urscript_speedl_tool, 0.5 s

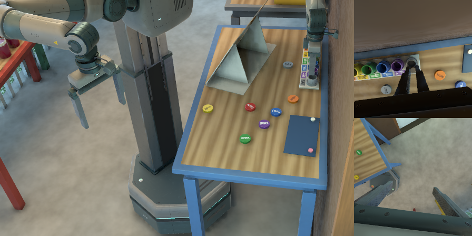R -322 898 1040, 0 100 0, -74 0 -68, 128. L 446 1272 1629, 0 100 0, -23 0 -97, 16. Base. Camera 1356, -8 67 74, 99 11 0

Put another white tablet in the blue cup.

speedl(in_tool([0.000, -0.001, -0.001, 0.00, 0.00, 0.00]), a=5) # right
rq_move(0) # right
speedl(in_tool([0.013, -0.165, 0.012, 0.00, 0.00, 0.03]), a=5) # left
rq_move(254) # left
set_base([0.000, 0.000, 0.000])
